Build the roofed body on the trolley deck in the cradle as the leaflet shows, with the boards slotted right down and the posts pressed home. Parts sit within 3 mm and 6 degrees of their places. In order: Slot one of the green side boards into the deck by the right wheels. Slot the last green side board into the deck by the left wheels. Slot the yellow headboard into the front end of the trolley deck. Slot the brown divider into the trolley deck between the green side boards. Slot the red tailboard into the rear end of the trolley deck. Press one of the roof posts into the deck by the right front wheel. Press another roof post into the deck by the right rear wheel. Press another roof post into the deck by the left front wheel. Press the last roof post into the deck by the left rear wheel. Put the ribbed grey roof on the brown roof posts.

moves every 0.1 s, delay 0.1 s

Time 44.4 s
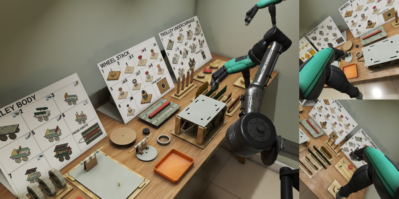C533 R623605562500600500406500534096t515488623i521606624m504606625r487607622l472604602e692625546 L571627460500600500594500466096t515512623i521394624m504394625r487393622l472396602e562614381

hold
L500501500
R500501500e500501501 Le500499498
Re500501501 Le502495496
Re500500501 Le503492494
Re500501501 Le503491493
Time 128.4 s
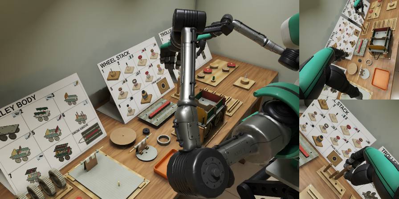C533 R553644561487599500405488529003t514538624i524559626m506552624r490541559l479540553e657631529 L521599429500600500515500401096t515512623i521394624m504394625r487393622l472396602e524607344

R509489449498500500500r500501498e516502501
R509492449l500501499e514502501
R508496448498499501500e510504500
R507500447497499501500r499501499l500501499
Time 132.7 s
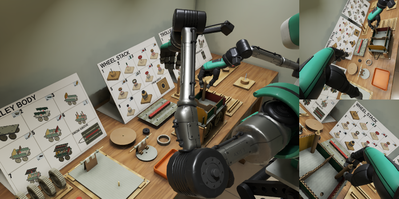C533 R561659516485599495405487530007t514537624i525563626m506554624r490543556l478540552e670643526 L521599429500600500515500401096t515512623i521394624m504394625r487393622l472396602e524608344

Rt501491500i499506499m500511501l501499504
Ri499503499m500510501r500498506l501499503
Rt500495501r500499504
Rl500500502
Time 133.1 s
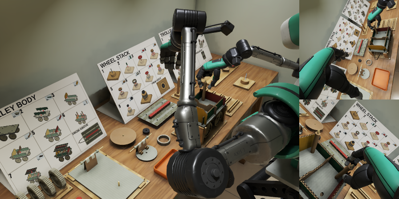C533 R561659516485599495405487530022t515529624i524568625m506565625r490542559l479539555e670643526 L521599429500600500515500401096t515512623i521394624m504394625r487393622l472396602e524608344

Rt500499500r500500502
R500497500
R500485500r500500502l501500502
R500471500r500500502
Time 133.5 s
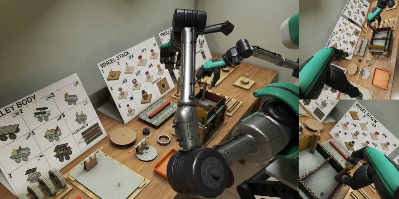C533 R560656516485599495405487530025t515527624i524567625m506567625r490541563l478539557e669642526 L521599429500600500515500401096t515512623i521394624m504394625r487393622l472396602e524608344

R500463501r500500502
R499463505r500500502l500500501e490481507
R494478521l500500501
R489495538501500499500r500499501
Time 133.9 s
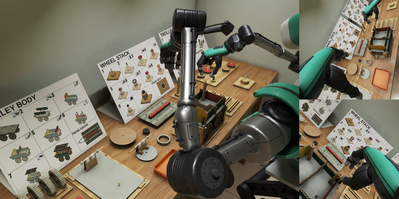C533 R559642520485599495405487530025t515527624i524567625m506567625r490541565l479539559e665635529 L521599429500600500515500401096t515512623i521394624m504394625r487393622l472396602e524607344

R487507546
R486511547
R486512547501500500500
R487512547502500499500
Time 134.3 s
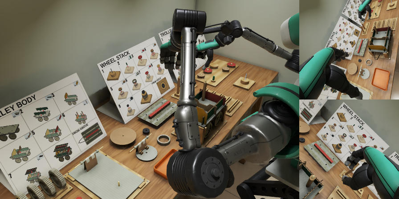C533 R554646538486599495405488530025t515527624i524567625m506567625r490540566l479539559e662635529 L521599429500600500515500401096t515512623i521394624m504394625r487393622l472396602e524608344

R486513547
R485513548
R486513547
R487514544502501500500
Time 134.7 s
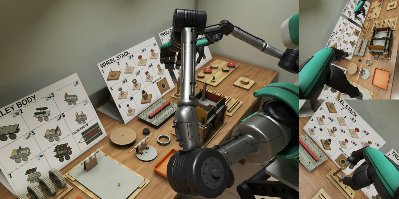C533 R547652561488599496405489529025t515527624i524567625m506567625r490540566l479539559e651632527 L521599429500600500515500401096t515512623i521394624m504394625r487393622l472396602e524608344

R490520536
R493524526502500500500
R496525515
R498522507
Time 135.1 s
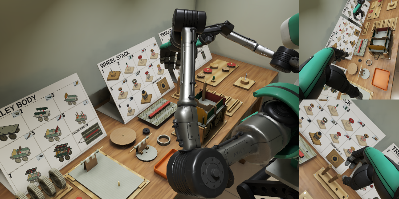C533 R544660572488599497405490529025t515527624i524567625m506567625r490540566l479539559e643631526 L521599429500600500515500401096t515512623i521394624m504394625r487393622l472396602e524608344

R499514502
hold
hold
hold
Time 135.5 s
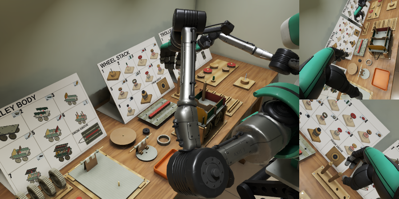C533 R543665573488599498405489529025t515527624i524567625m506567625r490540566l479539559e642633525 L521599429500600500515500401096t515512623i521394624m504394625r487393622l472396602e524608344

R500507501
R499515501
R499519501
R499520500
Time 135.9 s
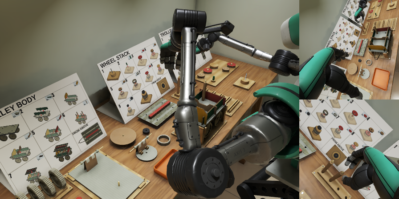C533 R543670574488599498405489529025t515527624i524567625m506567625r490540566l479539559e642635524 L521599429500600500515500401096t515512623i521394624m504394625r487393622l472396602e524608344

R500519499
R500515500
R500512500
R500508499
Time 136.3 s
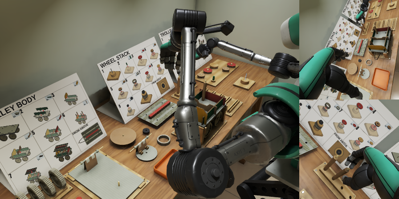C533 R543678574488599498405489529025t515527624i524567625m506567625r490540566l479539559e641638523 L521599429500600500515500401096t515512623i521394624m504394625r487393622l472396602e524608344

R500504500
hold
hold
hold
Rt500502500i500499500m501498500
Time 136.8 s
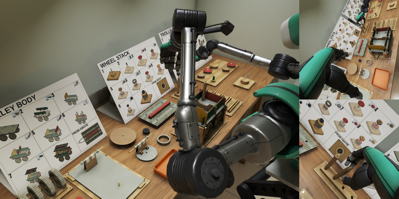C533 R543679574488599498405489529025t515527624i524567625m506567625r490540566l479539559e641638522 L521599429500600500515500401096t515512623i521394624m504394625r487393622l472396602e524608344

Rt500504500i500496500m501496500
hold
Rt500504500i500496500m500496500
Rt500503500i500496500m500496500
Rt500503500i500496500m500496500
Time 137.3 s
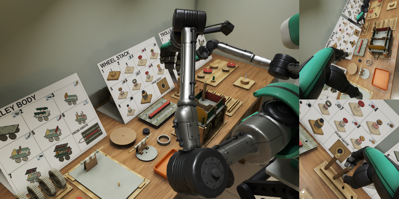C533 R543679574488599498405489529017t515531624i524563625m507563625r490540566l479539559e641638522 L521599429500600500515500401096t515512623i521394624m504394625r487393622l472396602e524608344

Rt500503500i500496500m500496500
Rt500504500i500496500m500496500
Ri500496500m500496500
Rt500499500i500501500m500495500
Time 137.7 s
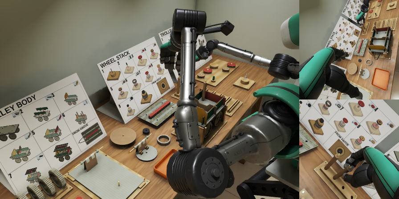C533 R543679574488599498405489529010t515534624i524559625m507558625r490540566l479539559e641638522 L521599429500600500515500401096t515512623i521394624m504394625r487393622l472396602e524608344

R500499500m500495500e502496502
R500492500t500501500i499499500m500498500
R501484500t501506499i499496499m499500499
R501476499t501510497i499494498m499499498r500500497l500500498
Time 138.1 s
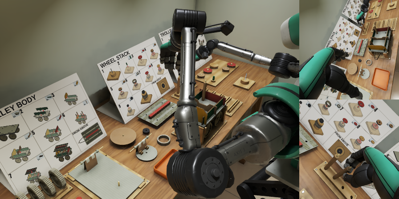C533 R543676574488599498405489529007t515534624i524559626m507552625r490540566l479539559e642636524 L521599429500600500515500401096t515512623i521394624m504394625r487393622l472396602e524608344

R500468499t501511497i499494498m499498498l501500497
R500458497i499494498m500498499r500500497
R500452492t502508498i499493498r500500497l501501497
R500457477r500500497
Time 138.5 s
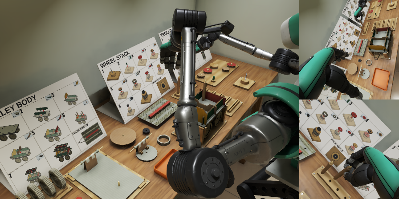C533 R543664573488599498405489529003t514537624i524559626m506551623r490540563l479539557e642632525 L521599429500600500515500401096t515512623i521394624m504394625r487393622l472396602e524608344

R501467462i498492498m500499500r500500497l500500498
R500478454r500500497l500500498
R499484450
R499487448i499492497r500501498l500501498e508501502
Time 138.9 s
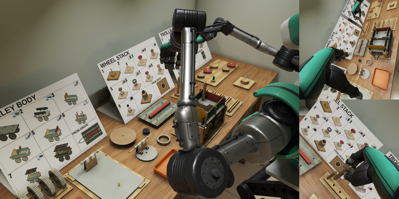C533 R543648559488599499405488529003t514537624i524559626m506551623r490540560l479540554e647631527 L521599429500600500515500401096t515512623i521394624m504394625r487393622l472396602e524608344

R500487447
R501488446
R502489446t503508498r499501499l500501499
R505491447
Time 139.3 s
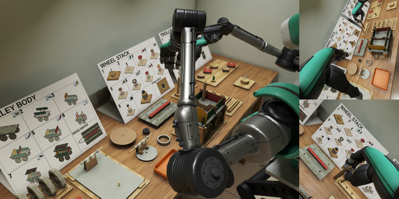C533 R543642533488599499405488529003t514537624i525558626m506550623r490541558l479541552e650632527 L521599429500600500515500401096t515512623i521394624m504394625r487393622l472396602e524607344

R507494447499500500500
R510498446498500500500t504509497r500501499l500501499
R512500446
R512500447499500500500e495502498
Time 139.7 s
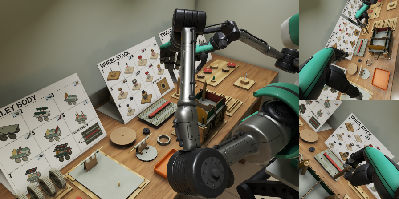C533 R546640513487599498405488530003t514537624i525558626m506550623r490542557l478542551e649633527 L521599429500600500515500401096t515512623i521394624m504394625r487393622l472396602e524607344

R512500447498500500500e492501497
R512503449e490503496
R512509453499499500500
R508521470499499500500
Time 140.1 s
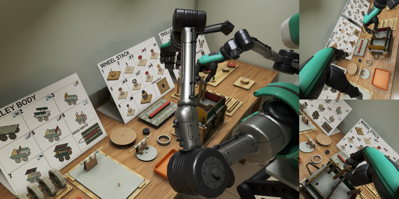C533 R552641490486599496405488530002t515537624i525559626m506550623r490542556l478542551e646634525 L521599429500600500515500401096t515512623i521394624m504394625r487393622l472396602e524607344

R503531488
R500526497
R500516500
Rt504507498i497491497r500501499
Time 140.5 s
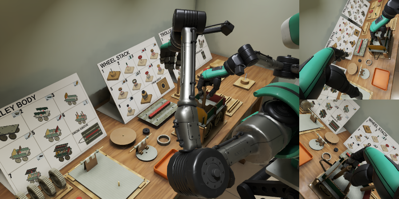C533 R554651481486599496405488530002t515537624i525559626m506550623r490542556l478542551e647640523 L521599429500600500515500401096t515512623i521394624m504394625r487393622l472396602e524607344

R501502500
hold
hold
R500499500l501499501
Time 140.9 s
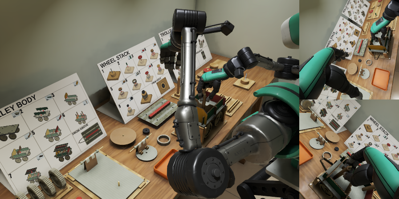C533 R554653481486599496405488530003t516537624i523559626m506550623r490543555l478542551e648641523 L521599429500600500515500401096t515512623i521394624m504394625r487393622l472396602e524607344

hold
hold
Rl501499501
Rt502509497
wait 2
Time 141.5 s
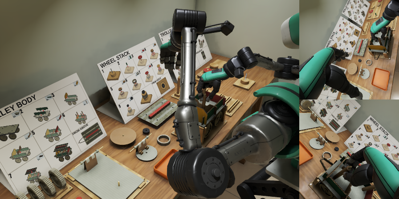C533 R554653481486599495405488530003t516537624i523559626m506550623r490543556l479541552e648641523 L521599429500600500515500401096t515512623i521394624m504394625r487393622l472396602e524607344

hold
hold
R500501499501501499500
R499503499
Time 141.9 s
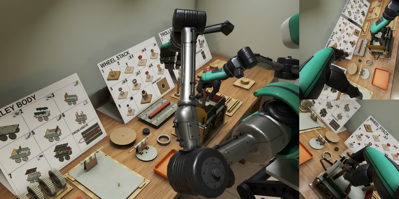C533 R554653481486599496405488530003t515537624i523559626m506550623r490543556l479541552e648641523 L521599429500600500515500401096t515512623i521394624m504394625r487393622l472396602e524607344

R499504499501500499500
R500505500
R501505500
R501505500
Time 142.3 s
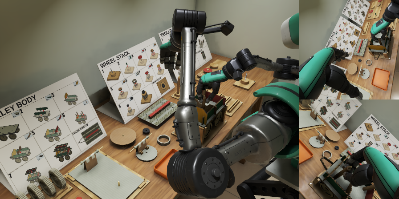C533 R554655481488599497405489530003t515537624i523559626m506550623r490543556l479541552e647641523 L521599429500600500515500401096t515512623i521394624m504394625r487393622l472396602e524607344

R500506500
R500506500
R500505500
R500503500
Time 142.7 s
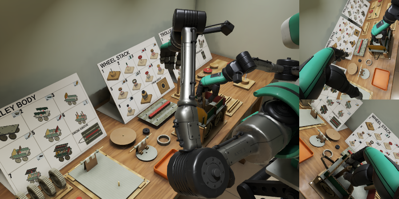C533 R554657481488599497405489530003t515537624i523559626m506550623r490543556l479541552e648642523 L521599429500600500515500401096t515512623i521394624m504394625r487393622l472396602e524607344

R500503500
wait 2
Rt502506498i499493498l500499501
Rt501502499i500498499l500500501
Rt500499500i500501500m500501500l500501500
Rt500499500i500501500m500502500l500501500
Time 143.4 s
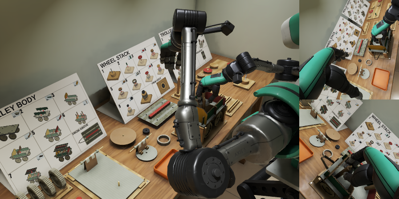C533 R554658481488599497405489530004t515536624i524560626m506550623r490543556l478540552e648643523 L521599429500600500515500401096t515512623i521394624m504394625r487393622l472396602e524607344

Rt500498500i500502500m500503500
Rt500498500i500502500m500503500
Rt500494500i500505500m500508501r500499501l501499501
Rt500491501i500507500m500513502r500499502l500500502
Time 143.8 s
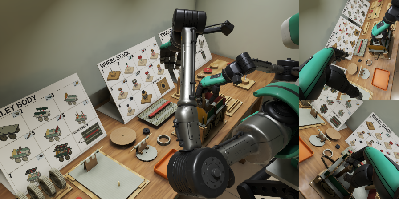C533 R554658481488599497405489530011t515533624i524563626m506555623r490543556l478541552e648643523 L521599429500600500515500401096t515512623i521394624m504394625r487393622l472396602e524607344

Rt500493501i500505500m500512502r500499505l501497503
Ri500502500r500499504l501499505
Rt500499500r500498506l500500503
Rm500501500r500499505l500501503
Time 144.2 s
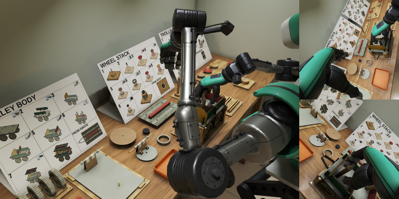C533 R554658481488599497405489530026t515526625i524568626m506566625r490541560l479539556e648643523 L521599429500600500515500401096t515512623i521394624m504394625r487393622l472396602e524607344

R500497500r500499505l500500502
R501485500r500500502
R501471501r500500501l501500501
R500462503e488480505
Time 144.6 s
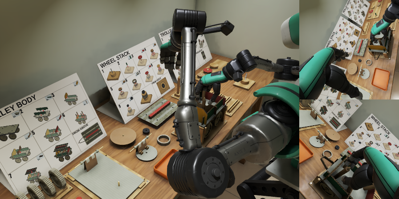C533 R554652481488599497405489530026t515526625i524567626m506567625r490540565l479539559e646640523 L521599429500600500515500401096t515512623i521394624m504394625r487393622l472396602e524607344

R499463507
R496478523
R492494540
R490504548
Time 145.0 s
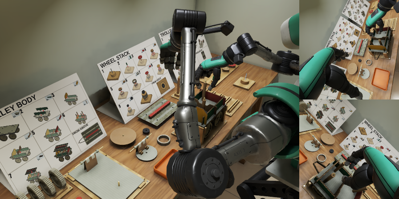C533 R552642488488599497405489530026t515526625i524567626m506567625r490540566l479539559e645635525 L521599429500600500515500401096t515512623i521394624m504394625r487393622l472396602e524607344

R490508550
R490509550
R490509550501500500500
R490509550
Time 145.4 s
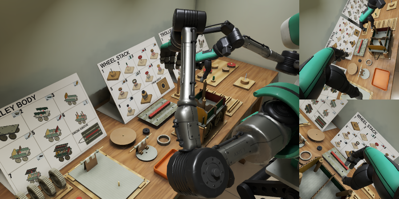C533 R548645510488599497405490530026t515526625i524567626m506567625r490540566l479539559e651636526 L521599429500600500515500401096t515512623i521394624m504394625r487393622l472396602e524607344

R491509550
R491508549e501496502
R490508549e497494501
R489508549
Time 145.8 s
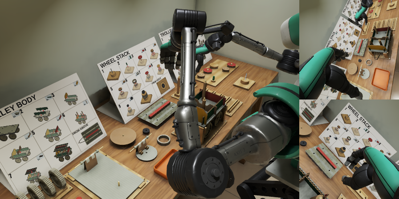C533 R543649532489599497405490530026t515526625i524567626m506567625r490540566l479539559e651635527 L521599429500600500515500401096t515512623i521394624m504394625r487393622l472396602e524608344

R489509549501500501500
R490510548
R490511546
R491516538
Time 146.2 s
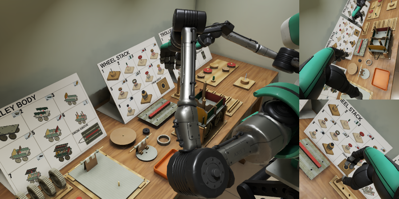C533 R538654556488599497405490529026t515526625i524567626m506567625r490540566l479539559e644631526 L521599429500600500515500401096t515512623i521394624m504394625r487393622l472396602e524607344

R494522527
R497523515
R499521506
R499513501501500500500
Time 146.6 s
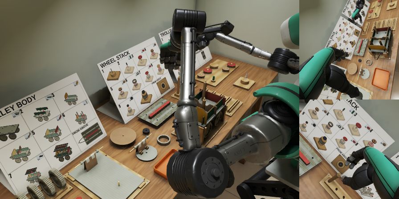C533 R537663564488599497405489529026t515526625i524567626m506567625r490540566l479539559e640632524 L521599429500600500515500401096t515512623i521394624m504394625r487393622l472396602e524607344

hold
hold
hold
R500507500
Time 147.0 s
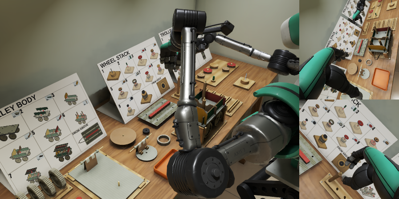C533 R536665564488599498405489529026t515526625i524567626m506567625r490540566l479539559e640633524 L521599429500600500515500401096t515512623i521394624m504394625r487393622l472396602e524607344

R499515501501500500500
R499519501
R500520501
R500518501
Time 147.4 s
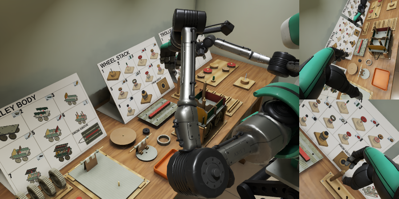C533 R536673565488599499405489529026t515526625i524567626m506567625r490540566l479539559e640636522 L521599429500600500515500401096t515512623i521394624m504394625r487393622l472396602e524607344

R500515500
R499512499
R499509499
hold
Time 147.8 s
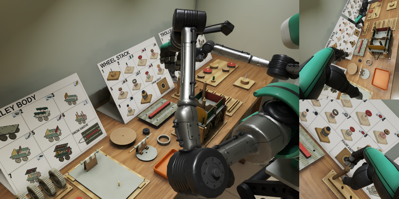C533 R536678565488599499405489529026t515526625i524567626m506567625r490540566l479539559e639638521 L521599429500600500515500401096t515512623i521394624m504394625r487393622l472396602e524607344

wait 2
R501500500
Rt500503500i500496500m500497500
Rt500506500i500494500m500495500
Ri500494500
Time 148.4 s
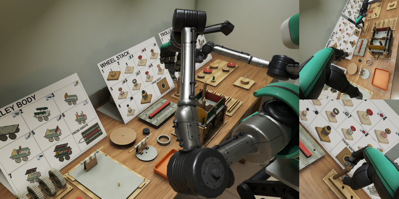C533 R536679564488599499405489529023t515528625i524565626m506565625r490540566l479539559e640639521 L521599429500600500515500401096t515512623i521394624m504394625r487393622l472396602e524607344

Rt500505500i500494500m500495500
Rt500505500i500494500m500495500
Rt500505500i500494500m500495500
Rt500503500i500495500m500495500
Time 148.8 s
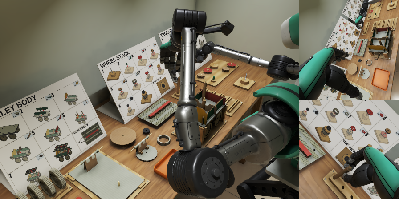C533 R536679564488599499405489529010t515534625i524559626m506559625r490540566l479539559e640639521 L521599429500600500515500401096t515512623i521394624m504394625r487393622l472396602e524607344

Rt500500499i500499499m500495500
R500499500m500495500
R500492500t501503499i499496499m500499500
R500483500t501508499i499493499m500499499
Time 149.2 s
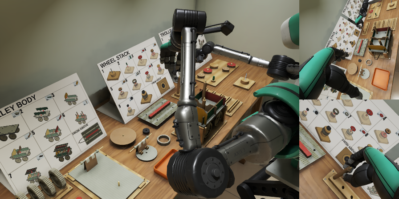C533 R536679564488599499405489529008t514533624i524558626m506554626r490540566l479539559e639639521 L521599429500600500515500401096t515512623i521394624m504394625r487393622l472396602e524607344

R500475500t501512497i498491498m500498498r500500497l500500498e502488505
R501467499t502513497
R503458497i498491497m500497499r500500497l501500497
R507452493m500498499r500500497
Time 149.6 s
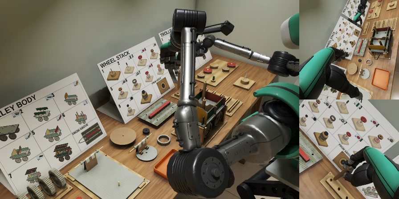C533 R536666564488599499405489529004t513536624i524557627m506552624r490540563l479539557e640633524 L521599429500600500515500401096t515512623i521394624m504394625r487393622l472396602e524607344

R517457483i498490497r500500497l501501498
R528466474t503509497m500499499r500500497l500500498
R535477467t504510497i497490496r500500497l500500498
R538483464l500500498e541503507
